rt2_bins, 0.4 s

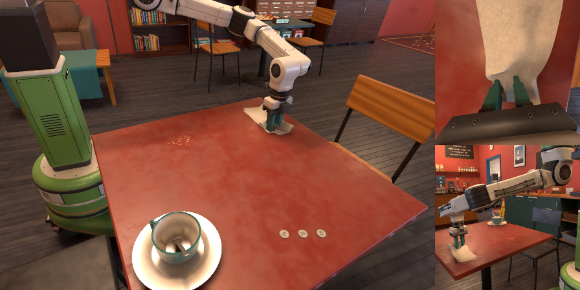R 698 -403 755, 1 0 -100, 99 15 1, 27. Camera 197 -1070 1249, 31 75 -59, 93 -36 3

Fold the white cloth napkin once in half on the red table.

0 124 128 142 130 130 125 85
